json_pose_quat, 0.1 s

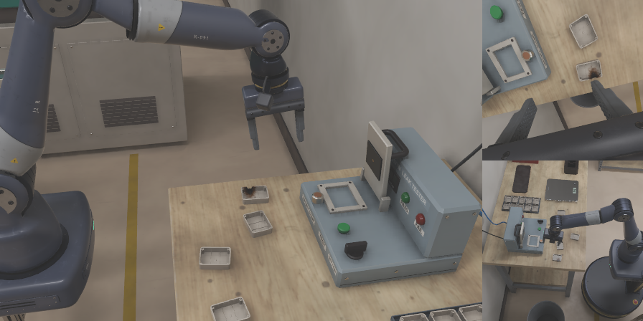R 582 55 173, 14 -1 -99, -99 5 -14, 80. Camera 377 -709 694, 13 80 -59, 99 -17 0
{"arm": {"position": [0.582, 0.055, 0.173], "rotation": [0.048, -0.687, 0.723, -0.053], "gripper": 0.080}}

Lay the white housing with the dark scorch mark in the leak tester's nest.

{"arm": {"position": [0.555, 0.074, 0.132], "rotation": [0.022, -0.685, 0.728, -0.026]}}
